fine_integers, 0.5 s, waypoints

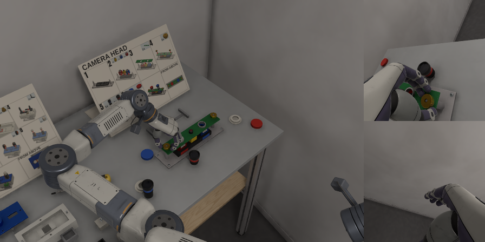R 519 42 274, 0 0 -100, 100 0 0, 96, tips 15 -12 123, 21 106 124, 4 106 125, -13 107 122, -28 104 102. L 196 638 79, -1 0 -100, -93 37 1, 27, tips 16 -24 125, 24 -66 125, 7 -66 125, -11 -43 56, -22 -42 51. Base. Camera -17 -206 1097, 21 67 -72, 95 -30 0
51945,4238,27412,-22219,-22201,12,9600,1496,-1195,12309,2111,10564,12424,395,10617,12530,-1254,10667,12163,-2810,10437,10222,19593,63836,7902,17669,-25926,-100,2748,1630,-2375,12465,2378,-6630,12512,651,-6617,12479,-1053,-4254,5567,-2211,-4180,5090,0,0,0

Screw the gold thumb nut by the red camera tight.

51919,4206,27429,-22220,-22201,4,9600,1493,-1192,12310,2112,10562,12425,393,10616,12531,-1256,10666,12164,-2811,10436,10223,19431,63890,7959,26936,-16083,-141,2992,1530,-2376,12465,2378,-6830,12512,651,-6817,12479,-1020,-4051,6181,-2190,-4036,5685,-7,-4,4
